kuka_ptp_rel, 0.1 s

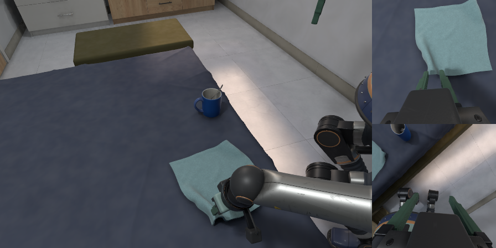R joints 114 39 -84 110 -65 103 -105, 359 -139 348, 1 0 -100, 0 -100 0, 80. L joints 24 81 -39 82 98 -60 -45, 422 504 58, 26 -20 -94, -61 -79 0, 28. Torso joints 62. Camera 327 816 657, 38 -63 -68, -88 -48 -4

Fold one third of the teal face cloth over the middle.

L: PTP_REL {A1 0.33, A2 -0.75, A3 -0.02, A4 -0.89, A5 -0.22, A6 -0.47, A7 -0.41}
